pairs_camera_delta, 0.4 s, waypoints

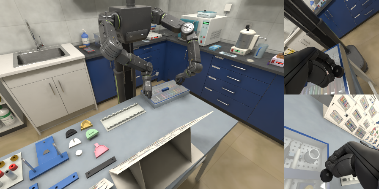R 50 15 973, 1 80 60, 7 60 -80, 0, tips 19 42 101, 19 47 106, 5 40 103, -8 36 47, -18 35 43. L 299 -86 1107, 0 80 60, 77 38 -51, 2, tips 5 -34 101, 20 -53 106, 5 -44 103, -9 -36 48, -18 -35 43. Base. Camera 647, 0 -80 -60

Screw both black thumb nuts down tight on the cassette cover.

R: position x=+2 y=-3 z=+1 rotation rx=+0.1 ry=-6.6 rz=-4.3 grip=+44 thumb thumb_x=-7 thumb_y=-35 thumb_z=+4 index index_x=+1 index_y=+17 index_z=-1 middle middle_x=+0 middle_y=+26 middle_z=+3 ring ring_x=+0 ring_y=-2 ring_z=+7 little little_x=+0 little_y=-2 little_z=+7 | L: position x=+4 y=-1 z=+0 rotation rx=-0.2 ry=+0.0 rz=-0.4 grip=+42 thumb thumb_x=+10 thumb_y=+26 thumb_z=+3 index index_x=+0 index_y=-13 index_z=-1 middle middle_x=+0 middle_y=-21 middle_z=+1 ring ring_x=+0 ring_y=+2 ring_z=+8 little little_x=+1 little_y=+2 little_z=+7 | base forward=+0 left=+0 turn_left=+0.0
